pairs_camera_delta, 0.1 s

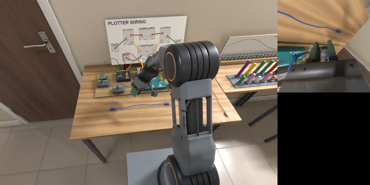R -18 -1 751, -44 68 59, -61 25 -75, 24. Base. Head -7 52. Camera 692, 0 -62 -78

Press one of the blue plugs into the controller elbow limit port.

position x=-52 y=+20 z=-5 rotation rx=+9.5 ry=-9.2 rz=-16.4 | base forward=+0 left=+0 turn_left=+0.0
